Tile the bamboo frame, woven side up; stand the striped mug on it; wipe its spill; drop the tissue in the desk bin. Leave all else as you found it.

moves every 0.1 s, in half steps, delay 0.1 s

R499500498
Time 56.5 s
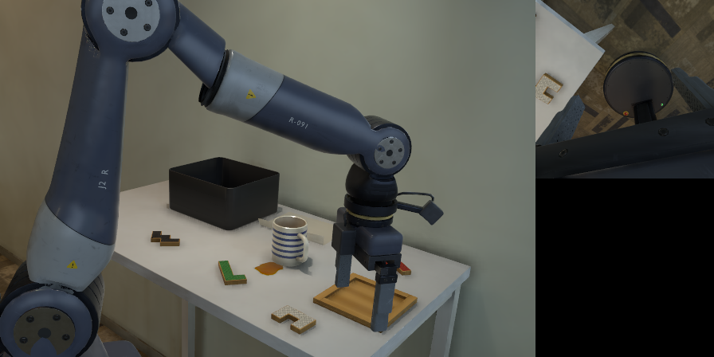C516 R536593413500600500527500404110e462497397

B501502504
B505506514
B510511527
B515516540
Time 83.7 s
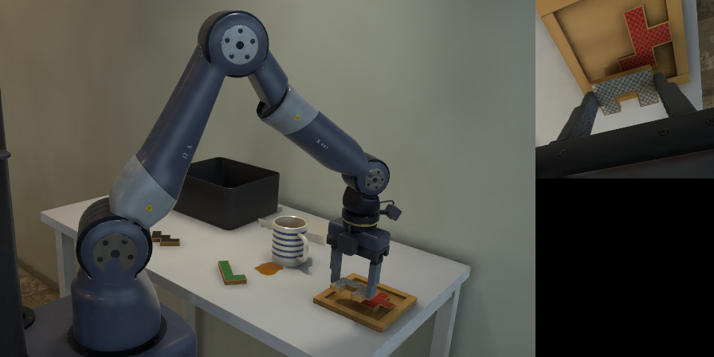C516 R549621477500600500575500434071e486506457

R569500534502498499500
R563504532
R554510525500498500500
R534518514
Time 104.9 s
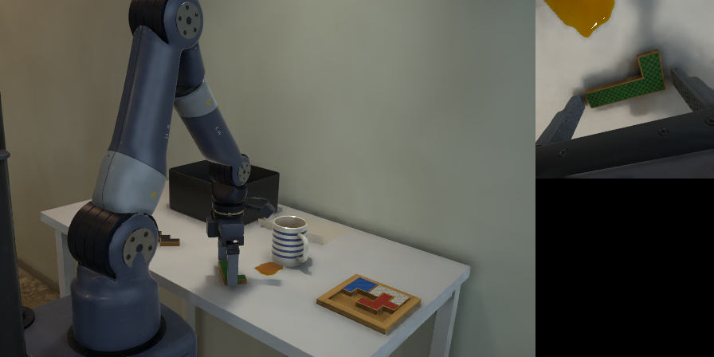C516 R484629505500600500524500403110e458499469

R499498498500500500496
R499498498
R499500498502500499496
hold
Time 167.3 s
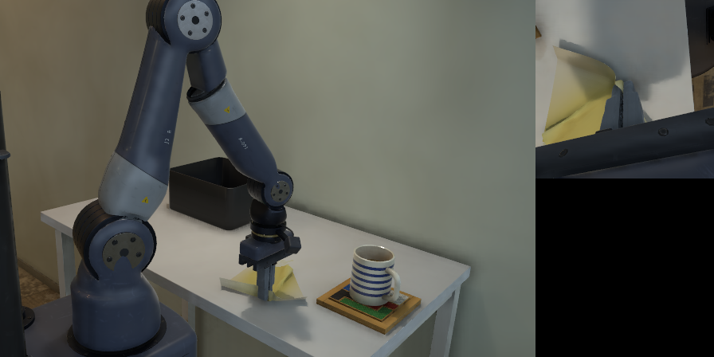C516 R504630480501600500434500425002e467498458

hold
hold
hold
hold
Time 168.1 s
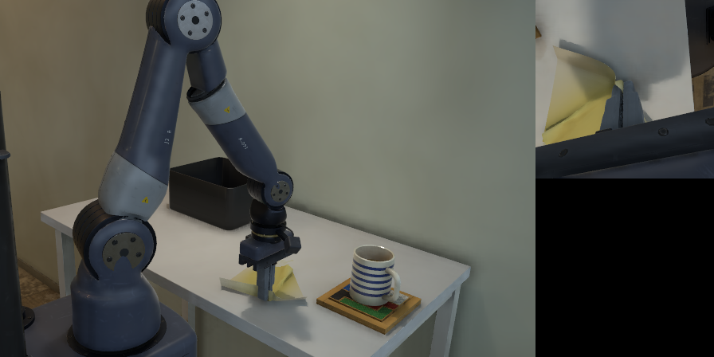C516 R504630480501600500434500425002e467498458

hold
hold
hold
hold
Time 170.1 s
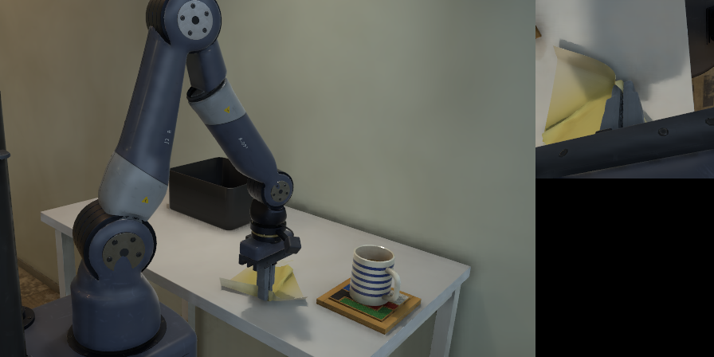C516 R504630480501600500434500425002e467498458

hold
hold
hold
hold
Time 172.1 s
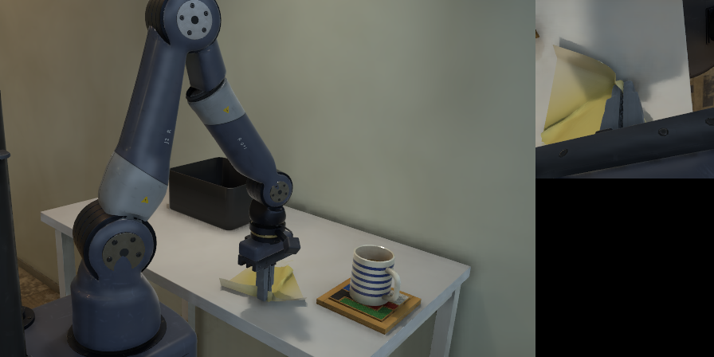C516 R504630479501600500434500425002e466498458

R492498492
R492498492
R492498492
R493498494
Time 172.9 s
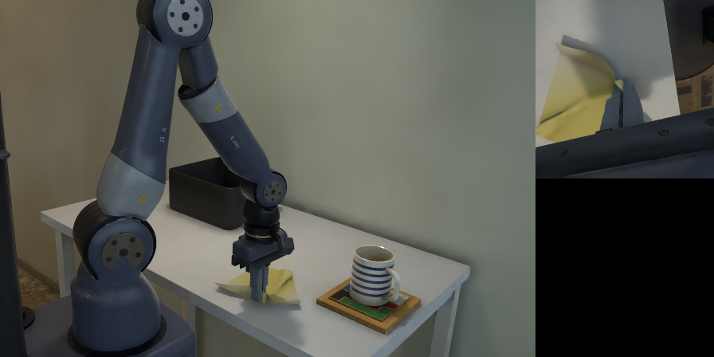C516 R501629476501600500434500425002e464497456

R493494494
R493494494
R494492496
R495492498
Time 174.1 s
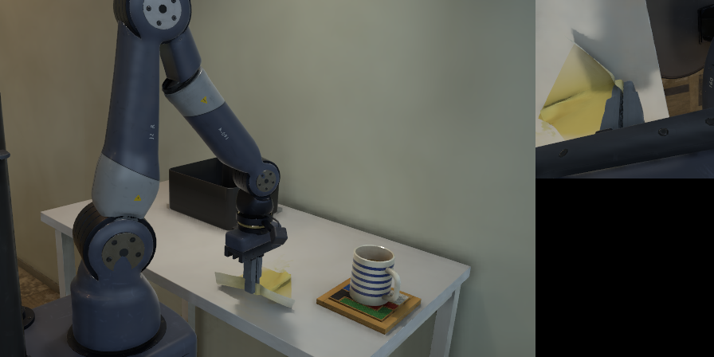C516 R498623475501600500434500425002e456495452

R497492499
R497490499
R496490502
R496492502
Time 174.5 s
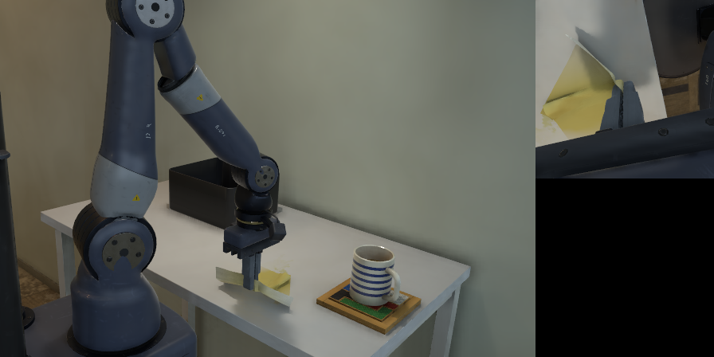C516 R497621475501600500434500425002e454495451

R497492499
R499494498
hold
R500498500
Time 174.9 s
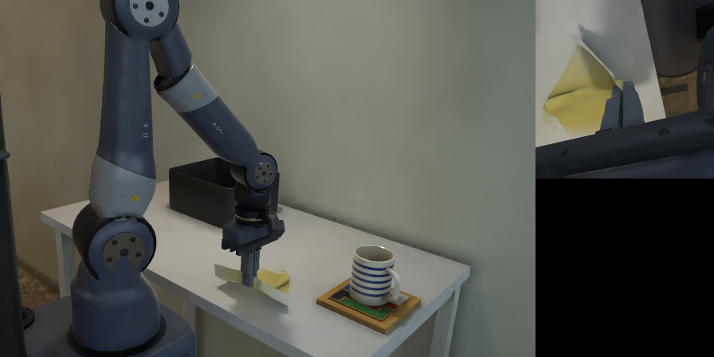C516 R496620475501600500434500425002e452494450

hold
hold
hold
R500488500500498500500
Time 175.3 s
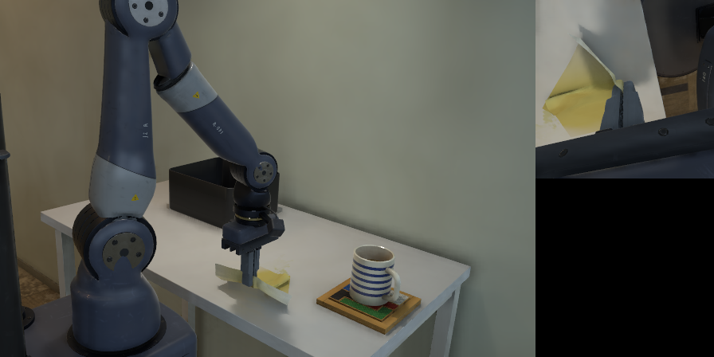C516 R496620475501600500434500425002e452494450

R499476503500496500500
R498464505500496500500
R499452507500496500500
R498442510500494500500
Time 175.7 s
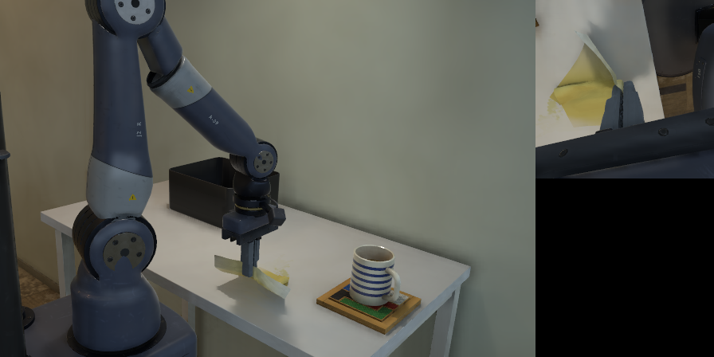C516 R496614476501600500436500423002e447494447

R498436512501494502500
R498434512501494502500
R498436512500494500500
R497436512500494500500
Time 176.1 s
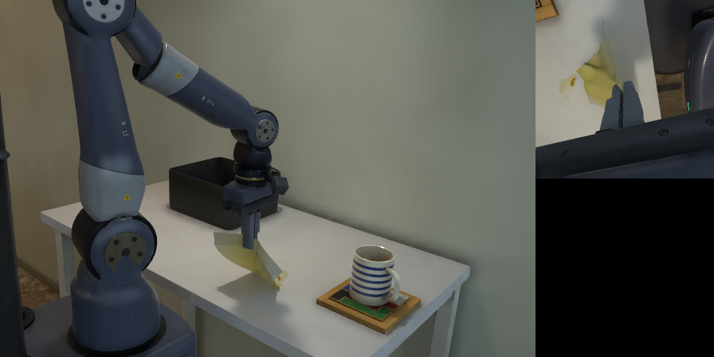C516 R496600479501600500440500420002e438494442

R494436516498494501500
R492440521
R488444529501494502500
R483448536501494502500
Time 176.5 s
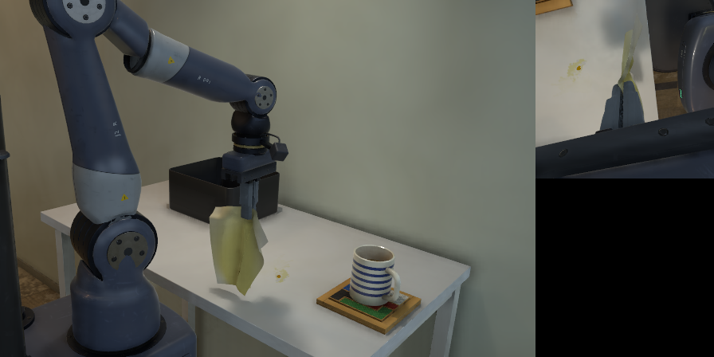C516 R494587483501600499443500418002e432494437

R478456540500494500500
R473466544500494500500
R471470549501494502500
R470474552501494502500
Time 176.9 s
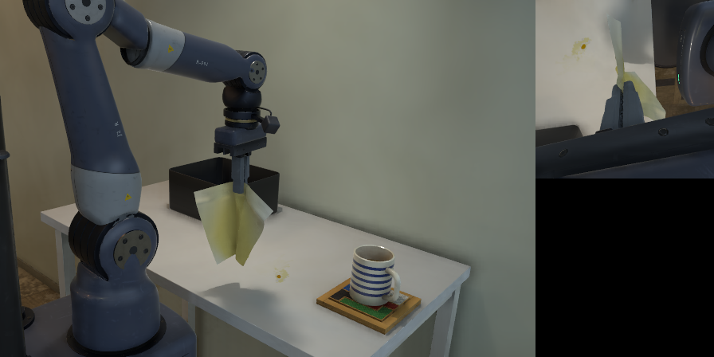C516 R489578492501600499447500415002e432494435

R468478553500494500500
R466480553502494499500
R468478553503494501500
R467478551501494502500
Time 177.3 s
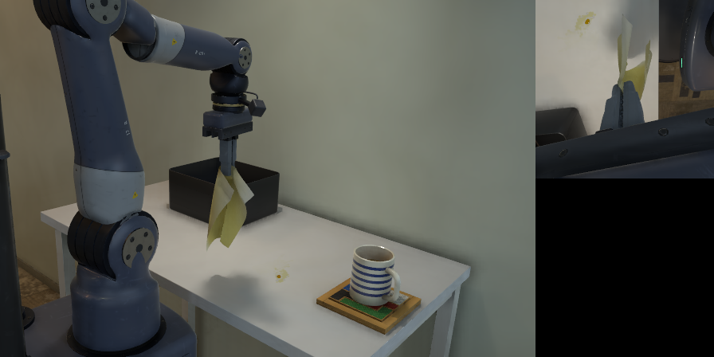C516 R482573504501600499451500413002e435494436

R466478553501494502500
R466478553500494500500
R469478550500494500500
R470480547501494502500
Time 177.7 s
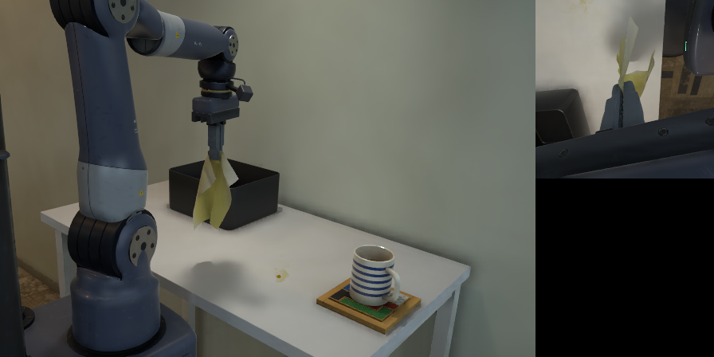C516 R474568516501600499454500411002e439494440

R475482543
R481486532500496500500
R486490523502494499500
R492494512
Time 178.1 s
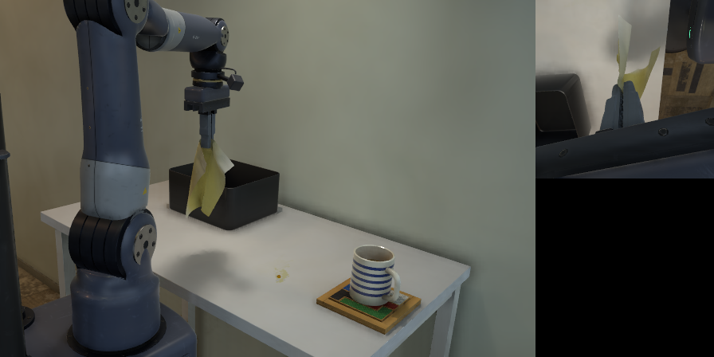C516 R469564524501600499457499410002e442493445

hold
hold
hold
hold
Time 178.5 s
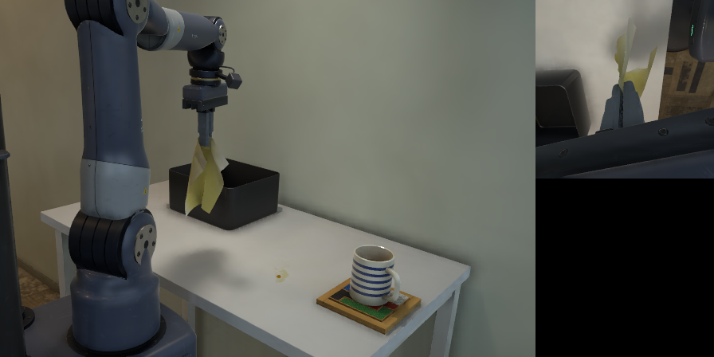C516 R469564525501600500458500409002e442494446

hold
hold
R504498498
hold
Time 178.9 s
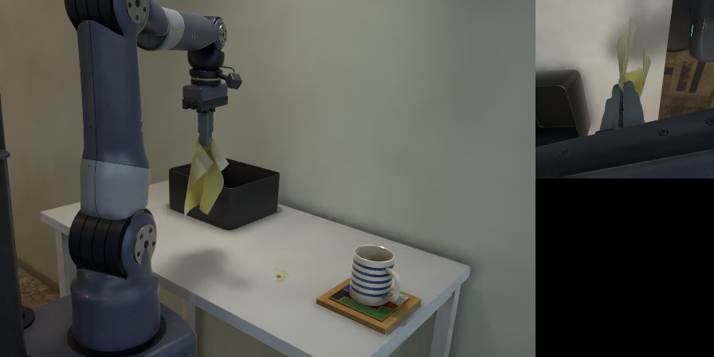C516 R469564525501600500458500409002e442494446

hold
hold
hold
hold
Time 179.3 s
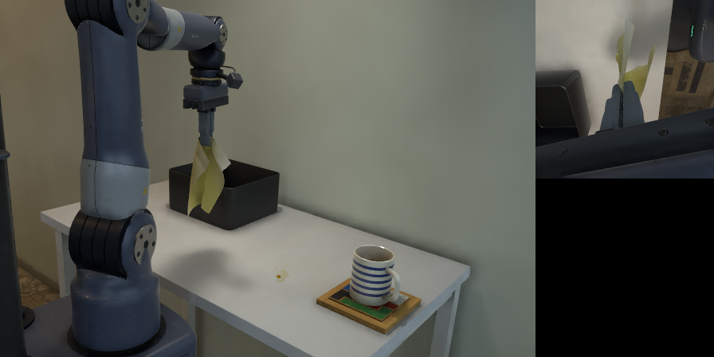C516 R469564525501600500458500409002e442494446

hold
hold
hold
hold
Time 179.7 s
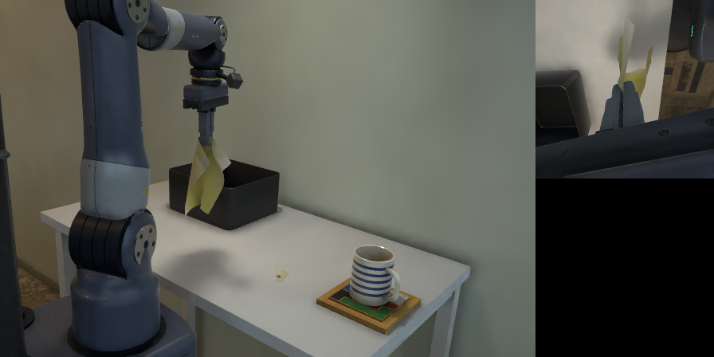C516 R469564525501600500458500409002e442494446

hold
hold
hold
hold
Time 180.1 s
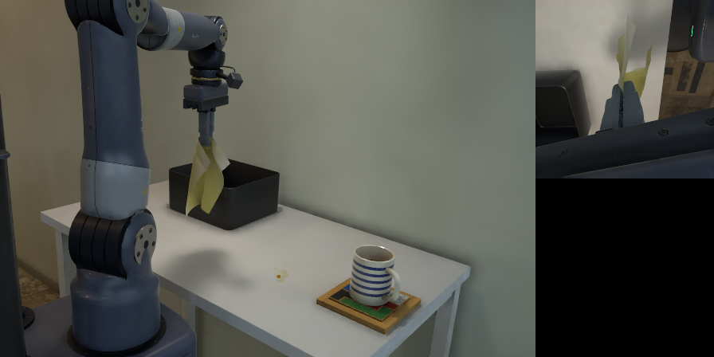C516 R469564525501600500458500409002e442494446

hold
R505502496
R512506493
R521508489
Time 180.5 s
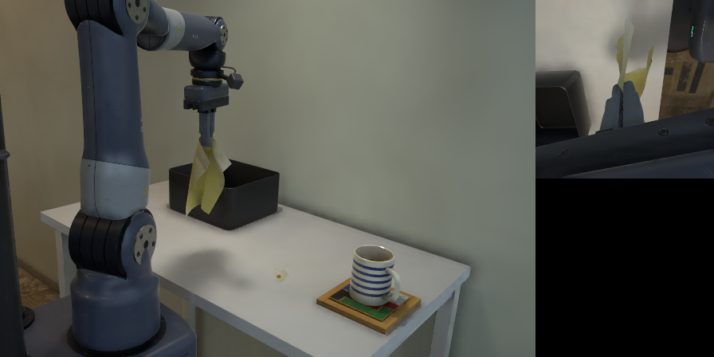C516 R470564525501600500458500409002e442494446

R529510486
R535514481
R539516479
R543518479
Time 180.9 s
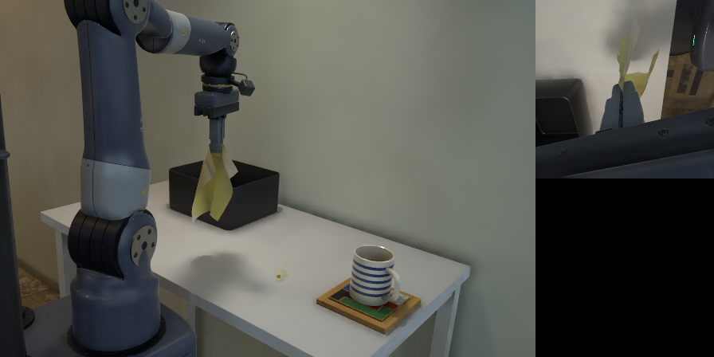C516 R476567521500600500458500409002e442493445

R547518478
R551518476
R549518477
R549520477
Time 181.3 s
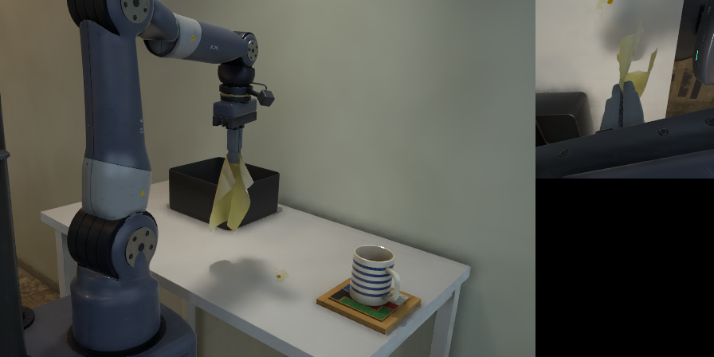C516 R486571517500600500458500409002e443494446

R550520479
R547520478
R546520476
R548520475
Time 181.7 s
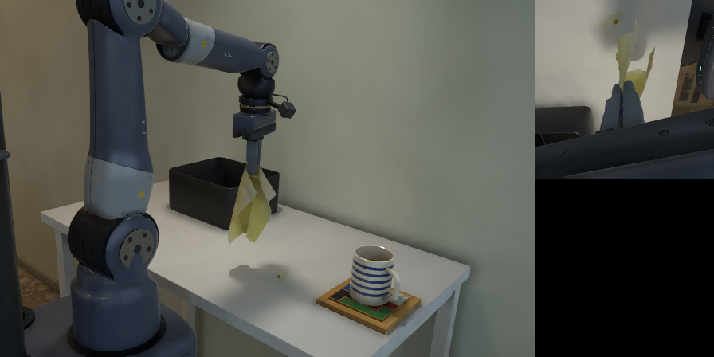C516 R497576512500600500458500409002e445494449

R549520477
R545524479
R540526481
R529526486
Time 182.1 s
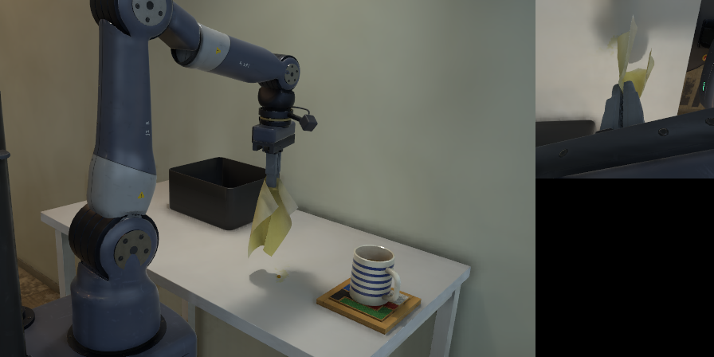C516 R507581507500600500458500409002e449494451

R522524491
R517518493
R510512493
R505506496
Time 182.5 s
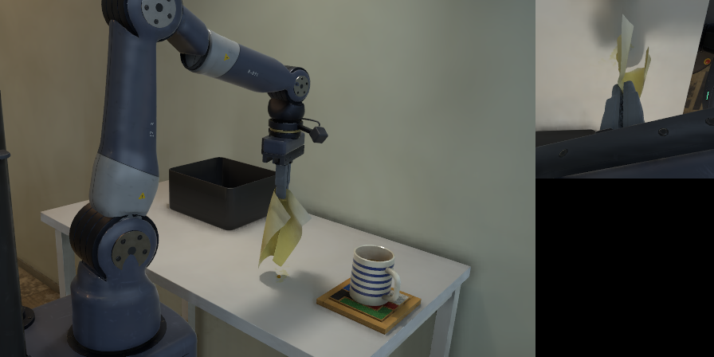C516 R511586505501600500458500409002e452495453

hold
hold
hold
hold
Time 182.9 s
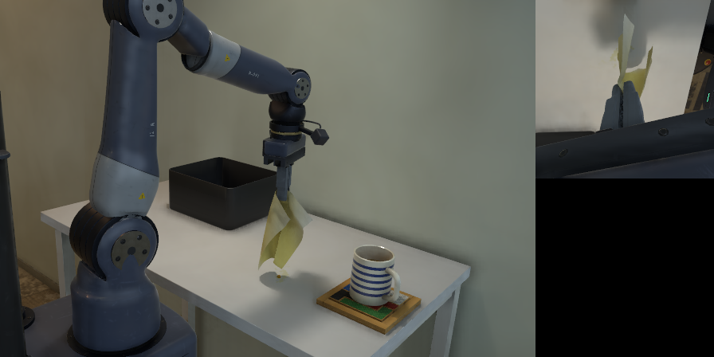C516 R512586505501600500458500409002e453495454

hold
hold
hold
hold
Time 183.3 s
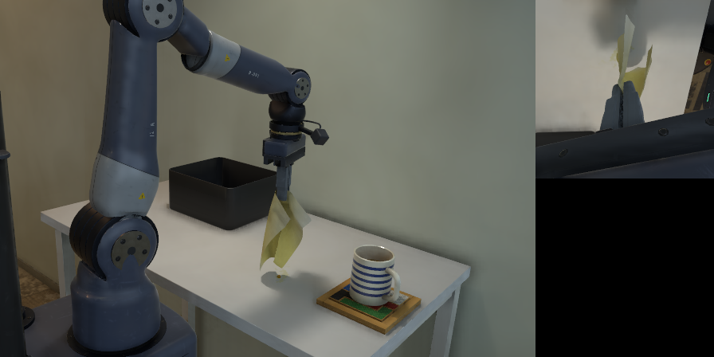C516 R512586505501600500458500409002e453495454

hold
hold
hold
hold
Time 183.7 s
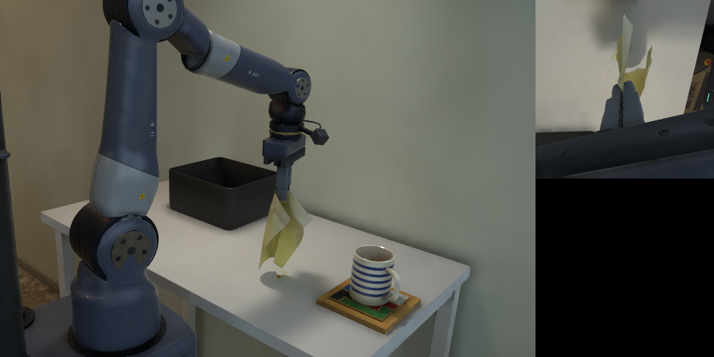C516 R512586505501600500458500409002e453495454

hold
R501502502
R502508506
R503512507
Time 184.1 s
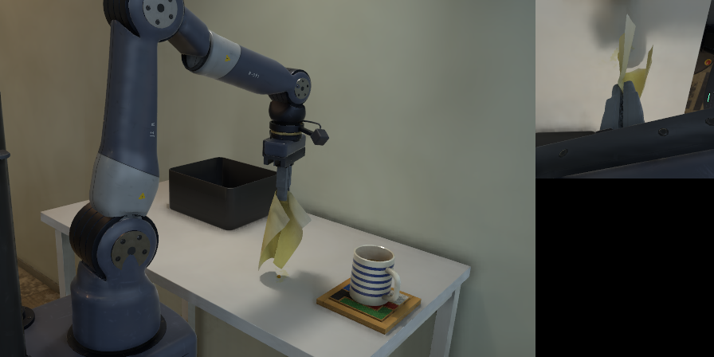C516 R512586506501600500458500409002e453495454

R504516509
R504516509
R504516509
R504516509
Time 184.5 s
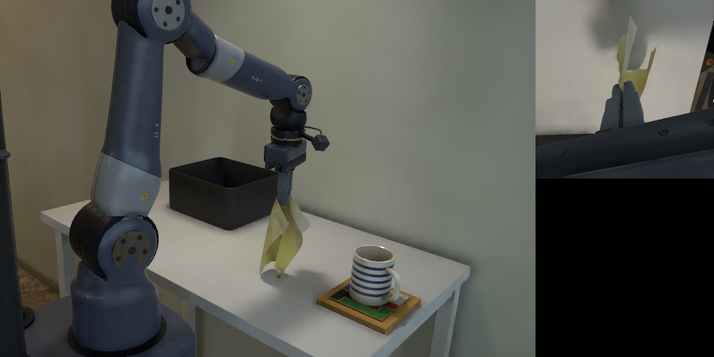C516 R513590508501600500458500409002e455495456

R503518507
R501518502
R499518498
R496518495
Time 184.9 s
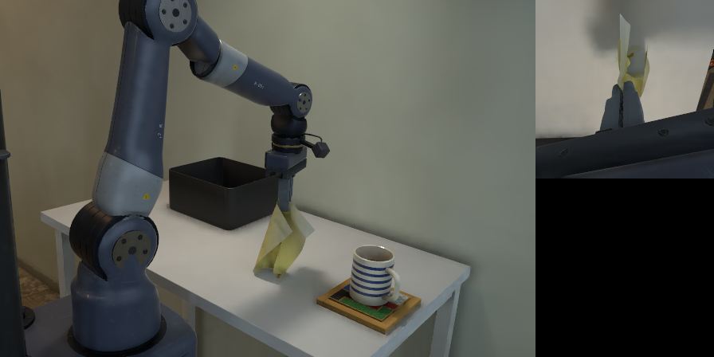C516 R513594509501600500458500409002e457496458

R493518494
R492516492
R493516490
R493516490
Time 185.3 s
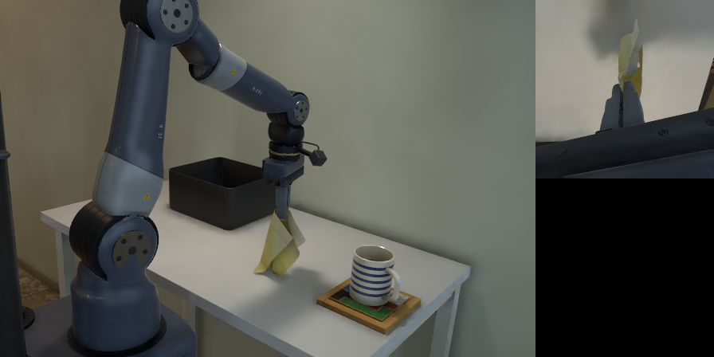C516 R512598508501600500458500409002e458496459

R493514490
R492516491
R492516491
R493516490
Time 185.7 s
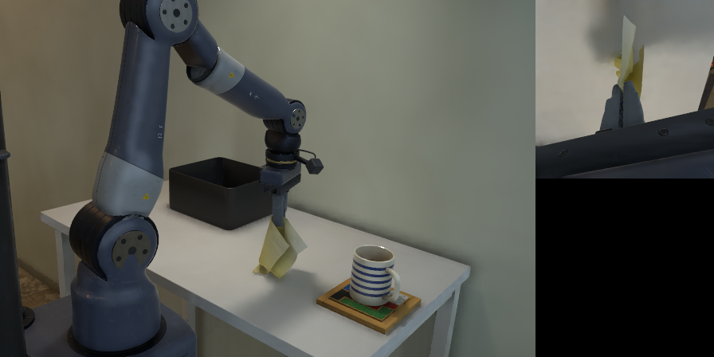C516 R510601506501600500458500409002e457496458

R493516490
R493516490
R492516491
R492516491
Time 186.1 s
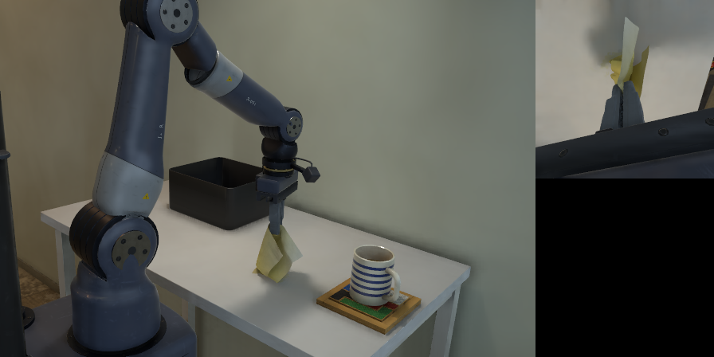C516 R509605504501600500458500409002e458496458

R492516491
R493516490
R493514490
R494514492
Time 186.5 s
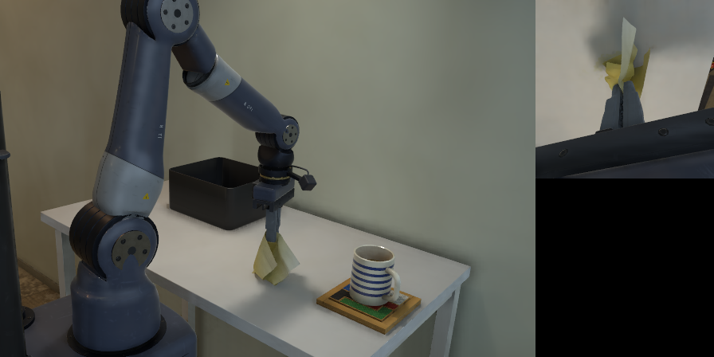C516 R507609502501600500458500409002e458496459

R495510493
hold
R499502498
hold
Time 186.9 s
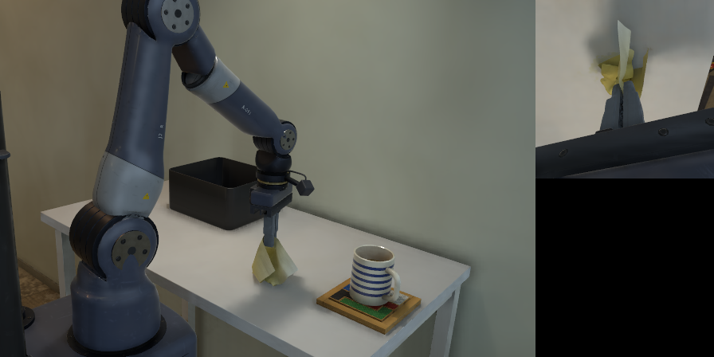C516 R506611501501600500458500409002e458496459

hold
hold
hold
hold
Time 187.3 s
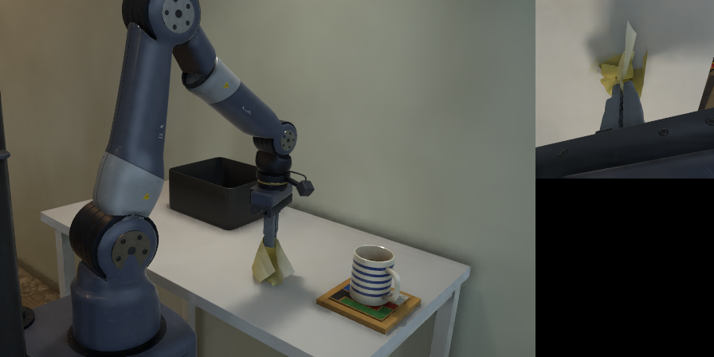C516 R506611501501600500458500409002e458496459

hold
hold
hold
hold
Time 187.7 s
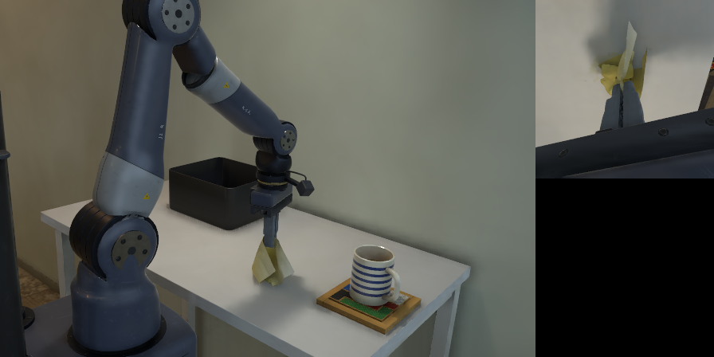C516 R506611501501600500458500409002e458496459

hold
hold
hold
hold
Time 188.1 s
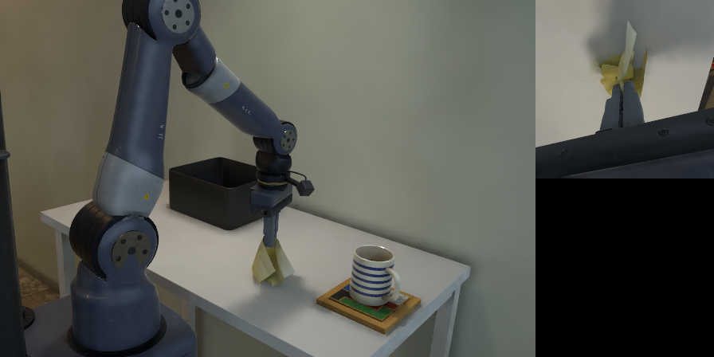C516 R506611501501600500458500409002e458496459

hold
hold
hold
hold
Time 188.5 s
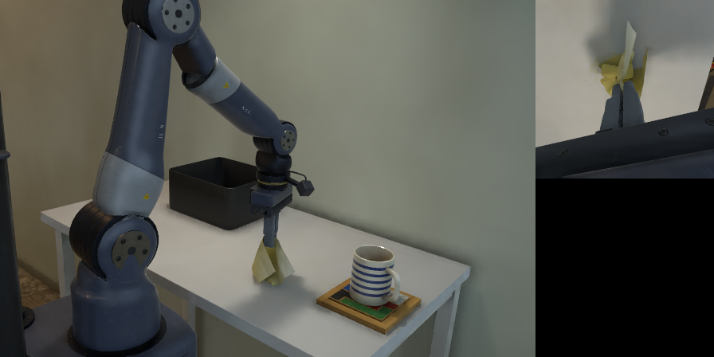C516 R506611501501600500458500409002e458496459

hold
hold
hold
hold
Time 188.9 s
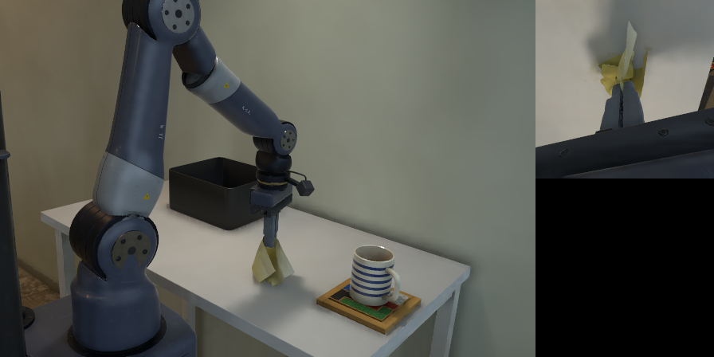C516 R506611501501600500458500409002e458496459

hold
hold
hold
hold
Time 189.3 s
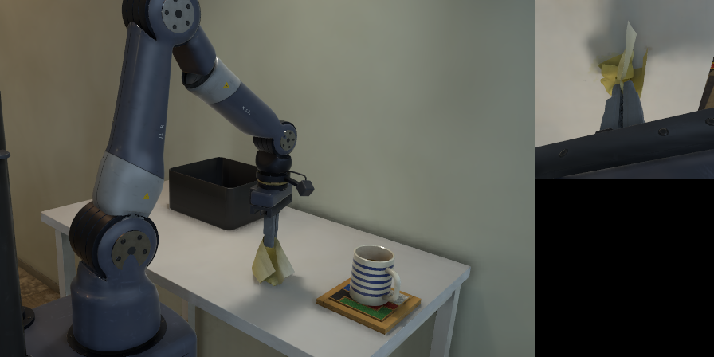C516 R506611501501600500458500409002e458496459

hold
hold
hold
hold
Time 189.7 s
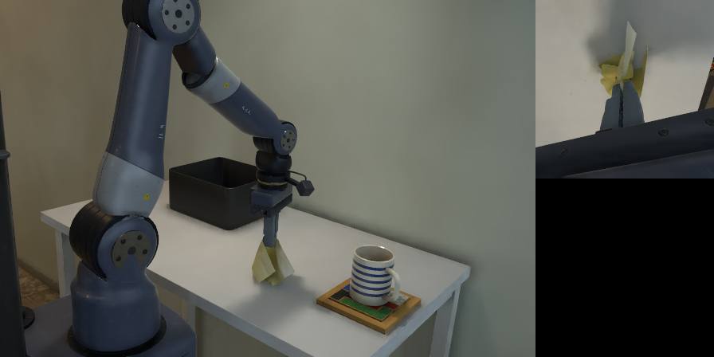C516 R506611501501600500458500409002e458496459

hold
hold
hold
hold
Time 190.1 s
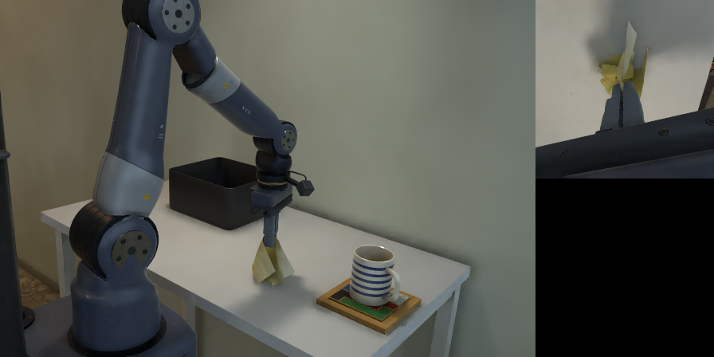C516 R506611501501600500458500409002e458496459

hold
hold
hold
hold
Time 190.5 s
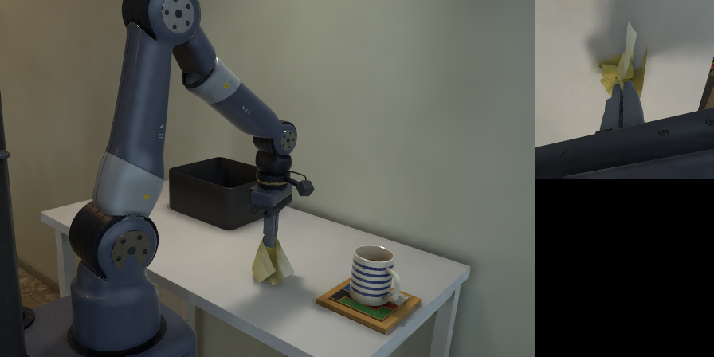C516 R506611501501600500458500409002e458496459

hold
hold
R503498501
R507496501
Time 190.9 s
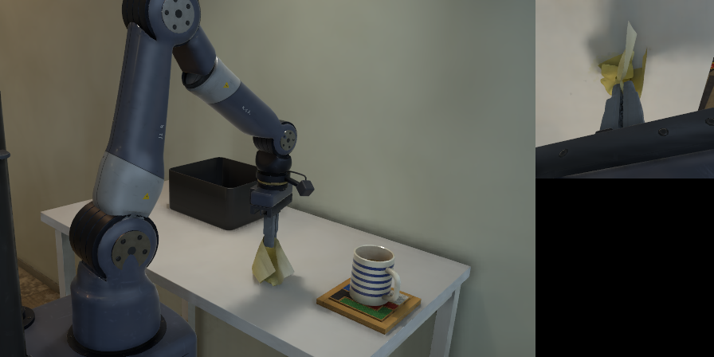C516 R506611501501600500458500409002e458496459

R510496502
R510496504
R512496503
R512496503
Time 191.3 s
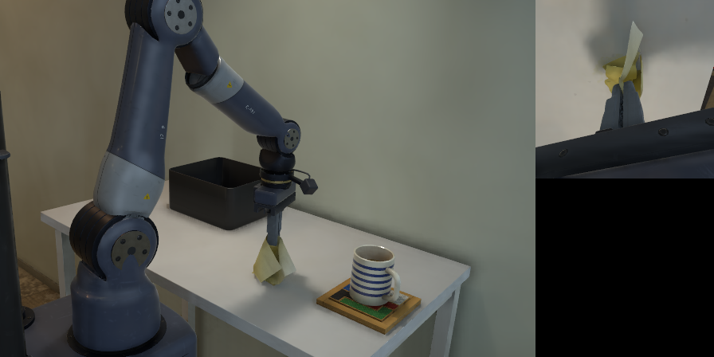C516 R508610502501600500458500409002e459497459

R510496504
R510496504
R512496503
R512496503
